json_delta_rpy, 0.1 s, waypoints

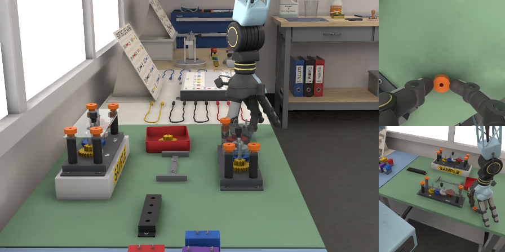R 587 -139 25, 0 0 -100, -42 -91 0, 23, tips 0 -25 175, 30 123 159, 0 21 177, -30 122 160. Base. Camera 284 1317 462, 29 -92 -27, -95 -30 -1

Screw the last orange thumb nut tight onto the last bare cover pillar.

{"arm": {"position": {"x": -0.1, "y": 0.0, "z": 0.8}, "rotation": {"roll": 0.0, "pitch": 0.0, "yaw": 0.2}, "grip": 0.05, "thumb": {"thumb_x": 0.0, "thumb_y": 10.5, "thumb_z": -4.0}, "index": {"index_x": 0.0, "index_y": -8.6, "index_z": 7.0}, "middle": {"middle_x": 0.0, "middle_y": -15.2, "middle_z": -5.4}, "ring": {"ring_x": 0.0, "ring_y": -9.3, "ring_z": 7.2}}, "base": {"forward": 0.2, "left": 0.0, "turn_left": 0.0}}
